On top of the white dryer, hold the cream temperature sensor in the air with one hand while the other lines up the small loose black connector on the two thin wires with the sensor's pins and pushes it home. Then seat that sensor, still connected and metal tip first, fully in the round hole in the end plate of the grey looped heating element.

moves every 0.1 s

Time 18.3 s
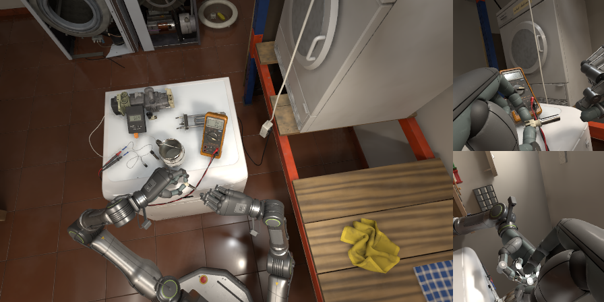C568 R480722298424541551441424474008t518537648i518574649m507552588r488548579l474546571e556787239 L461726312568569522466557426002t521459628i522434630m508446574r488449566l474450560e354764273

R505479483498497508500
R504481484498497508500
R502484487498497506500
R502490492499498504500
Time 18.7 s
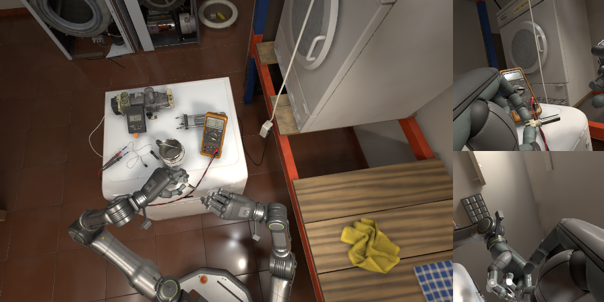C568 R481715293419536547448418474008t518537648i518574649m507552588r488548579l474546571e558787239 L461726312568569522466557426002t521459628i522434630m508446574r488449566l474450560e354764273

R501495495
hold
hold
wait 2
L502499497499501500500
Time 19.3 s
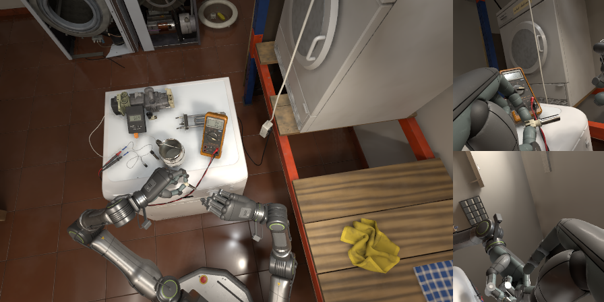C568 R482715292419535547449418474008t518537648i518574649m507552588r488548579l474546571e558787239 L461726312568569522466557426002t521459628i522434630m508446574r488449566l474450560e354764273

L504500495498503499500e496495491
L507500492497505498500e492490483
L509498490496507497500e489485475
L512496488495508495500t501494498i501507496e492484477
